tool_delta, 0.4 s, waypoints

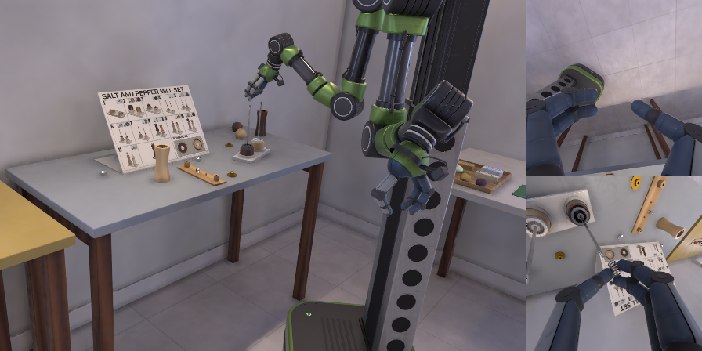R -22 337 1813, -56 82 -14, -34 -38 -86, 1, tips 0 -10 145, 12 13 148, -12 5 145. L 311 372 851, 0 100 0, -87 0 -48, 42, tips 0 30 129, 12 -29 131, -12 -29 131. Base. Camera 605, 3 35 94, 100 -9 0

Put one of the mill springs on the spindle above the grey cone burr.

R503492503501499502499t500505498i500492497m500500500 L500501500500500500501t500500500i500500500m500500500 B500499500
